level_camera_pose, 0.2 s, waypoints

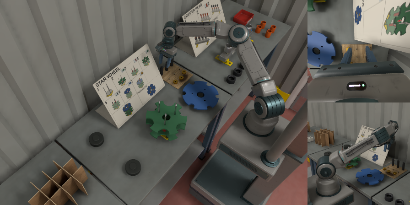R 76 1139 1160, -10 98 -15, -81 1 58, 42. Base. Camera 1308, 1 80 61, 100 -1 0
R519785540490598485419501558042 B500500500

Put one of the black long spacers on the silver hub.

R524792562499600499447500585042
